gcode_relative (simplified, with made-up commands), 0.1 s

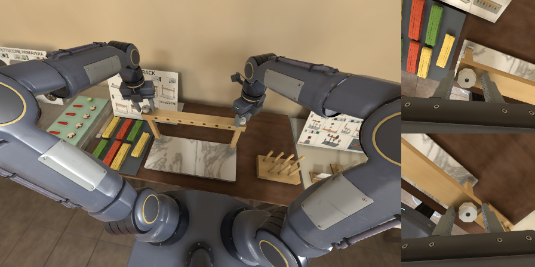R 430 -94 277, 0 -1 -100, 71 -71 0, 47. L 431 305 279, 0 2 -100, 24 -97 -2, 47. Base. Camera 43 12 731, 55 9 -83, 16 -99 0

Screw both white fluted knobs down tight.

T1 G91 G1 X0.0 Y0.0 Z0.0 A0.0 B0.0 C11.1 S47.1
T2 G91 G1 X0.0 Y0.0 Z0.0 A0.1 B-0.2 C11.0 S47.1
